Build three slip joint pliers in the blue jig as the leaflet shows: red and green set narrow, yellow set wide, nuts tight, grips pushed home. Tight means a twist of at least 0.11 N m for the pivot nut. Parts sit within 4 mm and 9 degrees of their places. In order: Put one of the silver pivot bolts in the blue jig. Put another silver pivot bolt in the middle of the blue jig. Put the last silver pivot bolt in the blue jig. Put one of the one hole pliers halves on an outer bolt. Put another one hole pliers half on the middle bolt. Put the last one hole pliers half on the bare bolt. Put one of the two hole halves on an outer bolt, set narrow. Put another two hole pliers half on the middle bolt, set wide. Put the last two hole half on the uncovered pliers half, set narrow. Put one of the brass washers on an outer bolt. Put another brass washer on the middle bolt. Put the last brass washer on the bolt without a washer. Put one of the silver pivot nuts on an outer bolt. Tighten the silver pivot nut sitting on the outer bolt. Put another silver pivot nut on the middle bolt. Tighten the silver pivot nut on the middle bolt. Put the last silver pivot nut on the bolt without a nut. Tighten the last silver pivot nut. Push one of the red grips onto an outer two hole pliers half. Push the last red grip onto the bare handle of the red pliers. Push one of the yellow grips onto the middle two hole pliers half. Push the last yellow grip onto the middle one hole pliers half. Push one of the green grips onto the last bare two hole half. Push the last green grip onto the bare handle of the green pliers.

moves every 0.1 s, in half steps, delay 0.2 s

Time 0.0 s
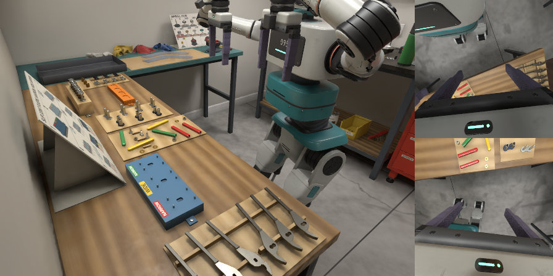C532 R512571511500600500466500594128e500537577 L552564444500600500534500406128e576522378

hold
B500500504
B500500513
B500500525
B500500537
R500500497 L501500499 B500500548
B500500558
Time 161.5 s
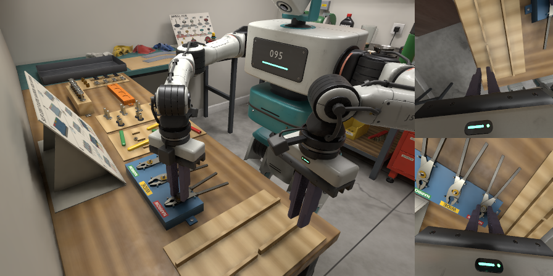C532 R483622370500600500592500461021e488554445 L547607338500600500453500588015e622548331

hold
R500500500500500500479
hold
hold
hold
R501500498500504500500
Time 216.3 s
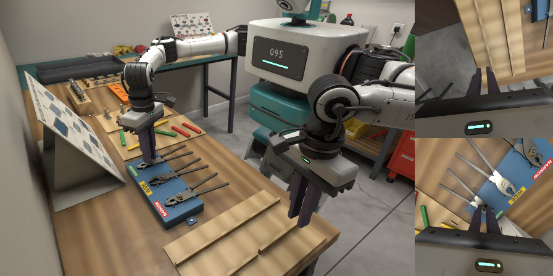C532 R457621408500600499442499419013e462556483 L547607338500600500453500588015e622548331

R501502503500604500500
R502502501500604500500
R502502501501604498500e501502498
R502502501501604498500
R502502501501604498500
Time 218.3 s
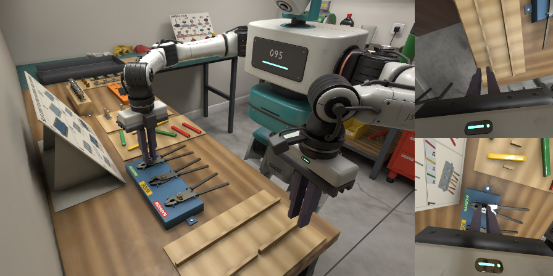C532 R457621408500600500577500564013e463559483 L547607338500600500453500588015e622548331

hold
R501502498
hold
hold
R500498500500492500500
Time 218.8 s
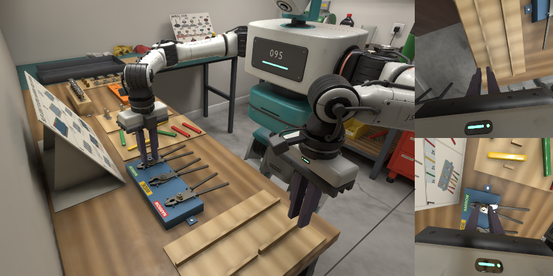C532 R457622408500600500576500565021e463559483 L547607338500600500453500588015e622548331

R500498500500456500500
R500498500500416500500e499492502
R500500500500398500500
R498500499500396500500
R500500500500396500500
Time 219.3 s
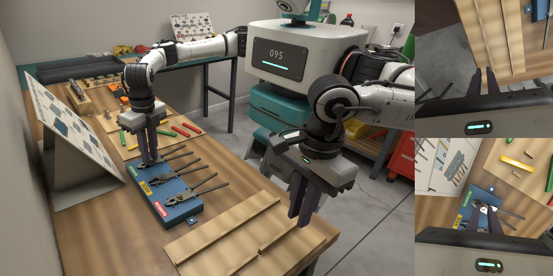C532 R457621408500600500542500591021e463558483 L547607338500600500453500588015e622548331

R500500500500396500500e499492497
R500500500500396500500
R500500500500396500500
R500500500502396501500
R499500502502396501500e500492500
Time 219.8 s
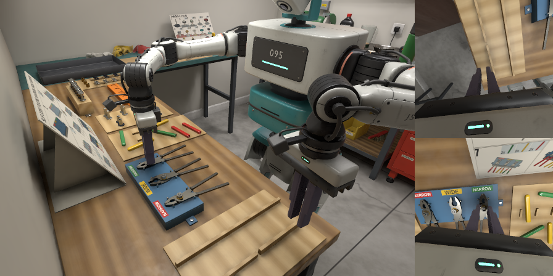C532 R457621408500600499446501584021e463558483 L547607338500600500453500588015e622548331

R500498500500396500500
R500498500500396500500
R500500500500396500500
R500500500500396500500e500496500
R500500500500396500500
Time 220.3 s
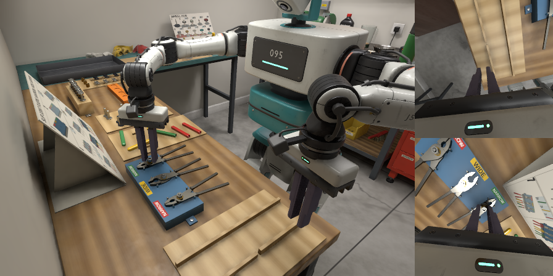C532 R457621408500600500401500489021e463557483 L547607338500600500453500588015e622548331

R500500500499394502500
R500500500499394502500e498494499
R498498499500396500500
R500498500500396500500
R500500500500396500500
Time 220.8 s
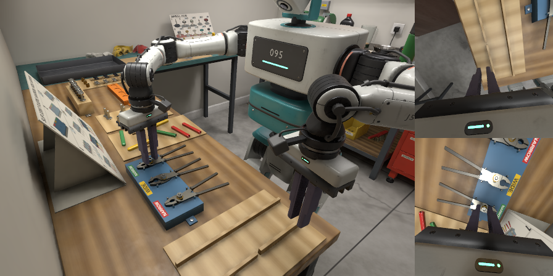C532 R457621408500600500448500415021e462556483 L548607338500600500453500588015e622548331

R500500500500396500500e500494500
R500500500500396500500
R500500500500396500500
R500500500500396500500
R500498500500396500500e499494504
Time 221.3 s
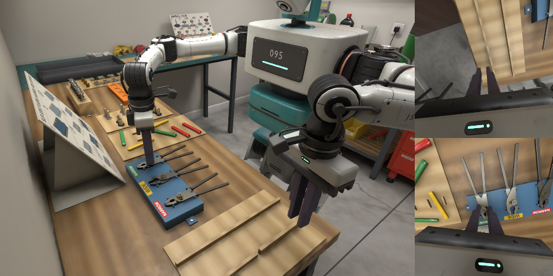C532 R457621408500600500553500415021e463555483 L547607338500600500453500588015e622548331

R500500500500402500500
R500500500500440500500
hold
R500500500500498500500
hold
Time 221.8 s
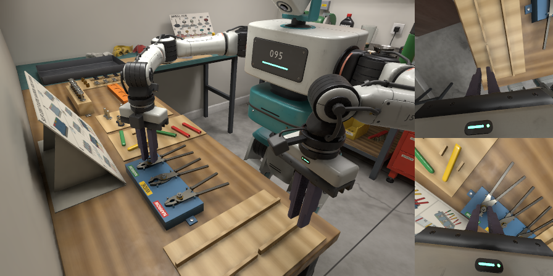C532 R457621408500600500594500466021e462555483 L547607338500600500453500588015e622548331

R500500500500500500479
hold
hold
hold
hold
hold
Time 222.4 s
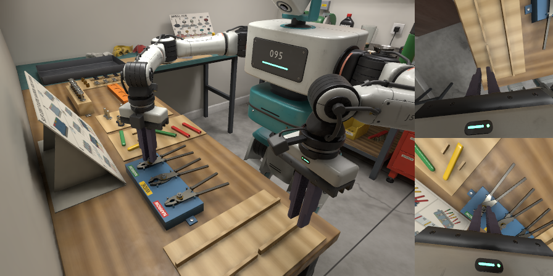C532 R457621408500600500594500466013e462555483 L547607338500600500453500588015e622548331

R500500500500508500500
R500500500500546500500
R500500500500584500500
R500500500500600500500e500498500
R500500500500604500500
R500500500500604500500
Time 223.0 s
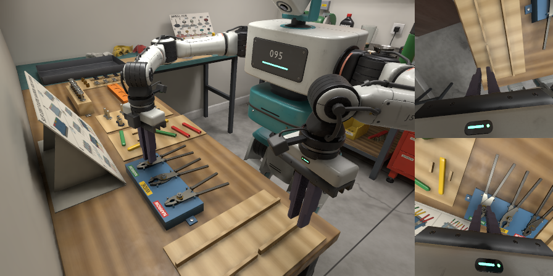C532 R457621408500600500564500423013e462555483 L547607338500600500453500588015e622548331

R500500500500604500500e500502500
R500500500500604500500
R502500501500604500500e499498497
R502500501500604500500
R502500501501604498500
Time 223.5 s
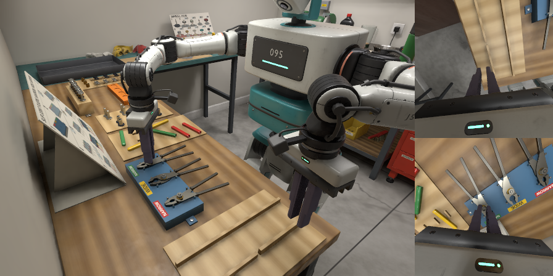C532 R457621408499600500469499405013e462555483 L547607338500600500453500588015e622548331

R502500501501606498500
R502500501501606498500e501500498
R502500501500604500500
R502500501500604500500
R502500501499604497500e499500497
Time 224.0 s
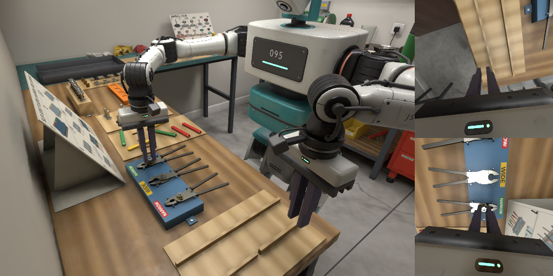C532 R457621408499600500403499476013e463556483 L547607338500600500453500588015e622547331

R502500501499604497500
R502500501501604498500
R503500499500604500500
R503500499500604500500e500498500
R503500499498604499500
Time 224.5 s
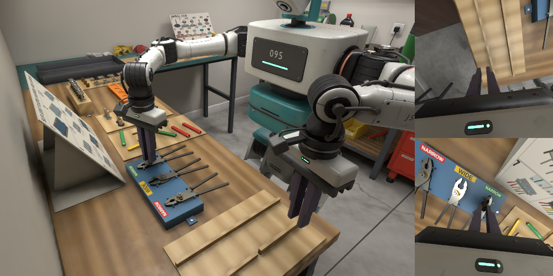C532 R457621408499600500428499569013e463557483 L547607338500600500453500588015e622548331

R501500498499604497500
R501500498499604497500
R501500498498606499500
R501500498500604500500e501500503
R501500498500604500500
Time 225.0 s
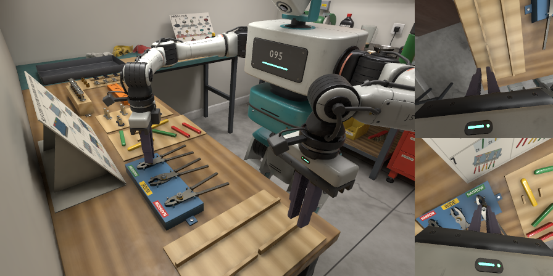C532 R457621408500600500520500598013e463558482 L547607338500600500453500588015e622548331

R501500498498598499500
R500502500497560501500
hold
R501500498500502500500
hold
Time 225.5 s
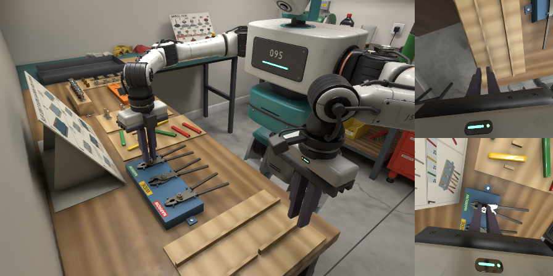C532 R457621408499600500576501565013e463559483 L547607338500600500453500588015e622548331

R500500500500500500514
R500500500498500499508
hold
R500500500500500500500
hold
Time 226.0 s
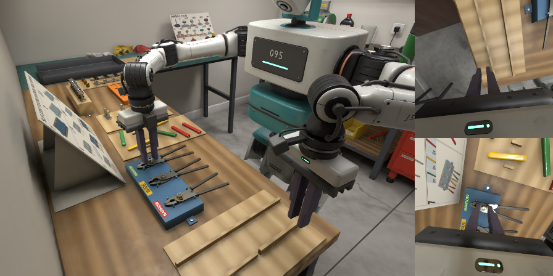C532 R457621408500600500576500565027e463559483 L547607338500600500453500588015e622548331

hold
R500500500500492500500
R500500500500456500500
R500500500500416500500e499490502
R500500500500398500500
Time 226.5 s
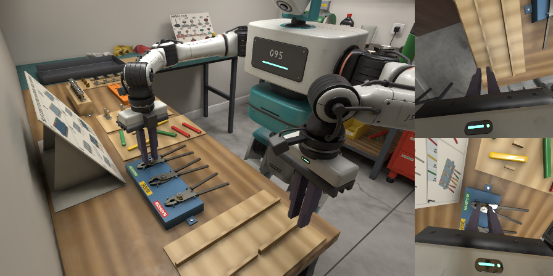C532 R457621408500600500566500575021e463559483 L547607338500600500453500588015e622548331

R500500500500396500500
R500502500500396500500
R500500500500396500500
R499500502502396501500e500494500
R500500500502396501500
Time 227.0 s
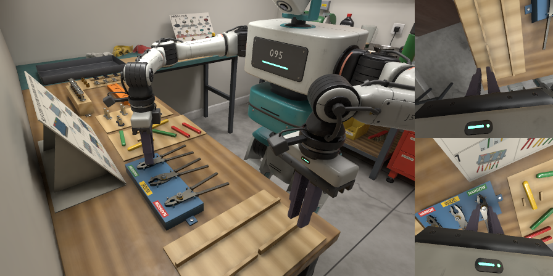C532 R457621408500600500473500596021e463558483 L547607338500600500453500588015e622548331

R500500500500396500500
R500500500500396500500e499490502
R500500500500396500500
R500498500500396500500
R500500500500396500500
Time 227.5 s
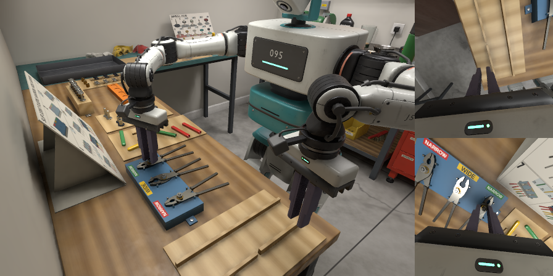C532 R457621408500600500404500529021e462556483 L547607338500600500453500588015e622548331

R500500500500396500500
R500500500500396500500e500496500
R500500500500394500500
R500500500499396502500
R500502500499396502500e499496502
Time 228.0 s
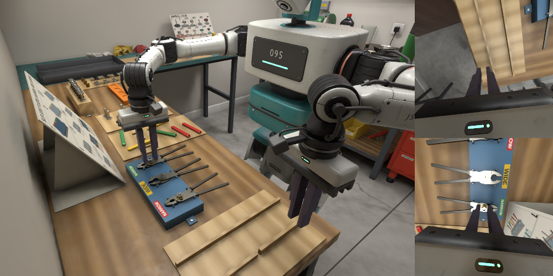C532 R457621408500600500425500434021e463556483 L547607338500600500453500588015e622547331

R498500499500396500500
R498498499500396500500
R500500500500396500500
R502500501500396500500e499492502
R500500500500396500500
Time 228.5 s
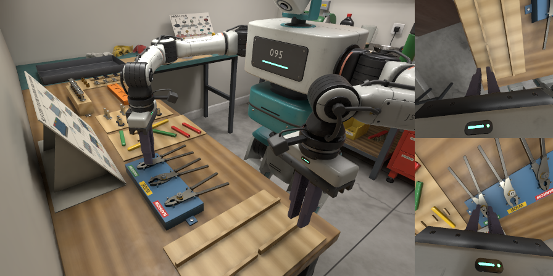C532 R457621408500600500515500401021e463556483 L547607338500600500453500588015e622547331

R500500500500396500500
R500500500500396500500
R500500500500402500500
R500500500500440500500
R500500500500480500500
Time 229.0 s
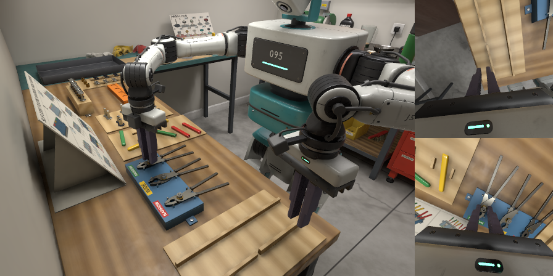C532 R457621408500600500591500458021e462555483 L547607338500600500453500588015e622548331

Re500494500
hold
hold
hold
hold
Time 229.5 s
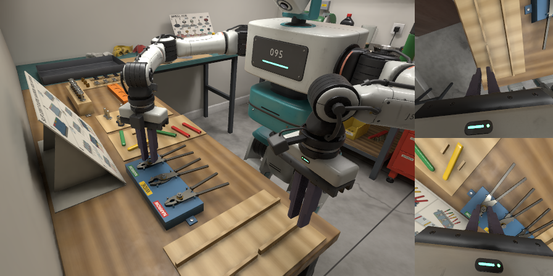C532 R457621408500600500594500466021e463555483 L547607338500600500453500588015e622547331

R500500500499500502479
hold
hold
hold
hold
hold
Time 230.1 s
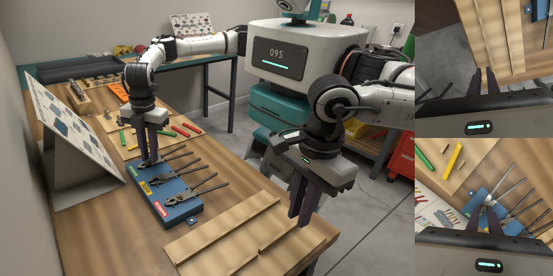C532 R457621408499600500594501466015e462555483 L547607338500600500453500588015e622547331

R500500500501524498500
R500500500501566498500
R500500500500596500500e499498504
R500500500499604502500
R500500500500604500500
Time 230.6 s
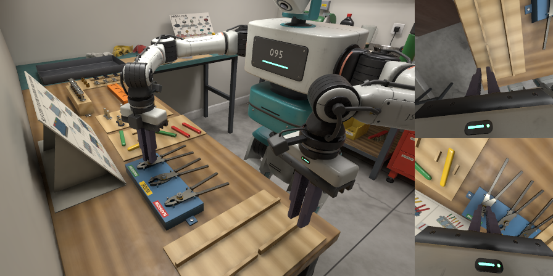C532 R457621408500600500578500437013e462555483 L547607338500600500453500588015e622548331

R500500500500604500500
R500500500500604500500e500496500
R502500501500604500500
R502500501501604498500
R502500501501604498500
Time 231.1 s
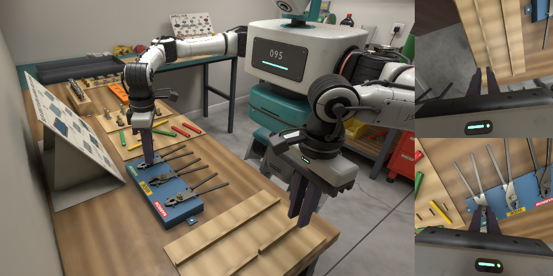C532 R457621408499600500488500401013e462555483 L547607338500600500453500588015e622548331

R502500501500604500500
R502500501500604500500e500500500
R502500501499604497500
R502500501499606497500
R503500499501606498500e501500498
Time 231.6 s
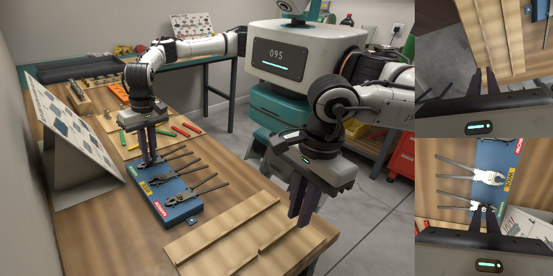C532 R457621408499600500410499457013e462556483 L547607338500600500453500588015e622547331

R503500499501604498500
R503500499500604500500
R503500499500604500500
R503500499499604497500e500502500
R501500498499604497500
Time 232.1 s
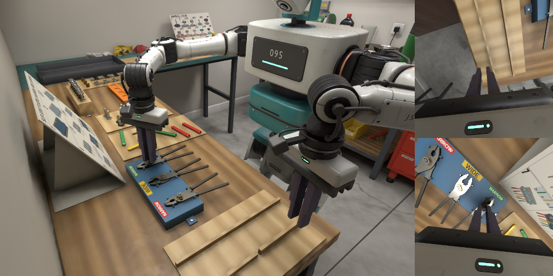C532 R457621408499600500415499553013e463557482 L547607338500600500453500588015e622548331

R501500498498604499500
R501500498498604499500e499498502
R501500498498604499500
R501500498500604500500
R501500498500604500500
